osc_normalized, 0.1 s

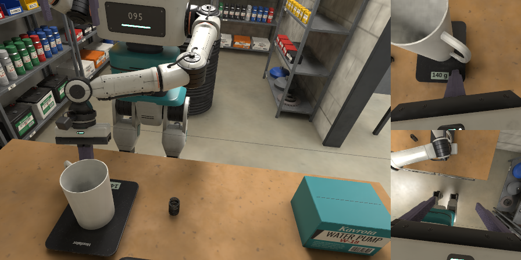R 303 -137 403, 0 0 -100, 0 -100 0, 128. L 571 -37 39, 33 6 -94, 17 -99 0, 0. Camera 995 263 589, -79 -2 -61, -9 99 8

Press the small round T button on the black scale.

[0.000, 0.000, 0.000, 0.000, 0.000, 0.000, -1.00, 0.000, -0.001, -0.025, 0.000, 0.000, 0.000, 1.00]
